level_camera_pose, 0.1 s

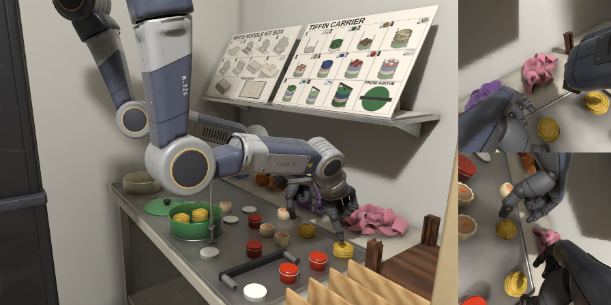R 268 369 750, 31 95 -9, 28 0 96, 32, tips 15 14 124, 15 79 125, 6 44 74, -10 41 66, -21 40 59. L 202 370 853, 13 97 -21, -85 0 -52, 37, tips 15 -11 124, 15 -83 125, 6 -43 75, -10 -40 66, -21 -39 59. Base. Camera 1240, 0 23 97, 100 0 0
R567592438531595491528500596032t500500500i500500500m500500500r500500500l500500500 L550592463513597479415500448037t500500500i500500500m500500500r500500500l500500500 B500500500

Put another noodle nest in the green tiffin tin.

R570593436533594490529500596033l499500499 L553593461514597478417500445037m500500499
